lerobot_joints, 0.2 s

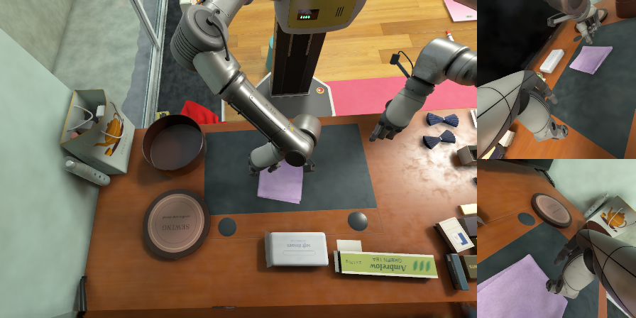R joints 101 45 -112 87 -95 87 -39, 627 -231 68, 0 0 -100, 17 -99 0, 20, tips 14 26 134, 17 76 135, 7 47 80, -11 43 71. L joints 65 63 -52 118 -109 68 -146, 540 119 155, 0 0 -100, -82 57 0, 32, tips 13 -18 134, 16 -83 136, 6 -47 80, -11 -43 72. Torso joints 607. Camera 882 -266 856, -36 -5 -93, 3 100 -7
{"right_j1.pos": 100.5, "right_j2.pos": 44.6, "right_j3.pos": -111.7, "right_j4.pos": 87.1, "right_j5.pos": -95.3, "right_j6.pos": 87.2, "right_j7.pos": -39.5, "right_grip.pos": 19, "right_thumb_x.pos": 14.5, "right_thumb_y.pos": 25.6, "right_thumb_z.pos": 133.9, "right_index_x.pos": 16.6, "right_index_y.pos": 75.8, "right_index_z.pos": 135.1, "right_middle_x.pos": 7.0, "right_middle_y.pos": 46.9, "right_middle_z.pos": 79.9, "right_ring_x.pos": -10.6, "right_ring_y.pos": 43.2, "right_ring_z.pos": 71.5, "left_j1.pos": 65.1, "left_j2.pos": 63.4, "left_j3.pos": -51.7, "left_j4.pos": 118.0, "left_j5.pos": -109.2, "left_j6.pos": 67.8, "left_j7.pos": -145.9, "left_grip.pos": 31, "left_thumb_x.pos": 13.1, "left_thumb_y.pos": -17.6, "left_thumb_z.pos": 134.4, "left_index_x.pos": 15.9, "left_index_y.pos": -83.4, "left_index_z.pos": 136.0, "left_middle_x.pos": 6.3, "left_middle_y.pos": -47.4, "left_middle_z.pos": 79.8, "left_ring_x.pos": -10.9, "left_ring_y.pos": -43.3, "left_ring_z.pos": 71.7, "t1.pos": 607.4}

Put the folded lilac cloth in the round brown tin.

{"right_j1.pos": 98.9, "right_j2.pos": 42.3, "right_j3.pos": -111.1, "right_j4.pos": 82.4, "right_j5.pos": -91.4, "right_j6.pos": 90.2, "right_j7.pos": -34.4, "right_grip.pos": 19, "right_thumb_x.pos": 14.8, "right_thumb_y.pos": 25.5, "right_thumb_z.pos": 133.9, "right_index_x.pos": 16.5, "right_index_y.pos": 75.9, "right_index_z.pos": 135.1, "right_middle_x.pos": 6.9, "right_middle_y.pos": 46.8, "right_middle_z.pos": 79.9, "right_ring_x.pos": -10.6, "right_ring_y.pos": 43.4, "right_ring_z.pos": 71.0, "left_j1.pos": 65.1, "left_j2.pos": 63.4, "left_j3.pos": -51.7, "left_j4.pos": 118.0, "left_j5.pos": -109.2, "left_j6.pos": 67.8, "left_j7.pos": -145.9, "left_grip.pos": 31, "left_thumb_x.pos": 13.2, "left_thumb_y.pos": -17.6, "left_thumb_z.pos": 134.4, "left_index_x.pos": 15.7, "left_index_y.pos": -83.4, "left_index_z.pos": 135.9, "left_middle_x.pos": 6.3, "left_middle_y.pos": -47.4, "left_middle_z.pos": 79.8, "left_ring_x.pos": -10.9, "left_ring_y.pos": -42.6, "left_ring_z.pos": 71.2, "t1.pos": 607.4}
